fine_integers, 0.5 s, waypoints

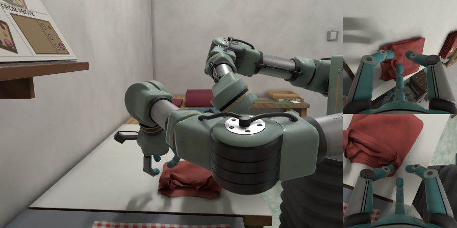R 404 1 78, 7 -54 -84, -100 -1 -7, 30, tips 0 -23 147, 20 11 147, -20 11 147. L 566 -7 81, -2 -56 -83, 54 -70 46, 30, tips 0 23 146, 20 -11 146, -20 -12 146. Base. Camera 441 736 368, 12 -97 -20, -99 -12 -2
40443,66,7823,19146,-19325,6392,2977,0,-2311,14669,1972,1138,14659,-1971,1143,14687,56640,-659,8074,24617,7149,-2438,3005,0,2313,14640,2018,-1129,14622,-1970,-1152,14614,0,0,0

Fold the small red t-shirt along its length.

41194,-1767,6652,21621,-20987,3998,3005,0,-2351,14666,1988,1134,14655,-2006,1103,14685,55632,-2188,7348,27790,8034,-2338,3009,0,2315,14635,2033,-1127,14617,-1977,-1166,14609,-1,4,1
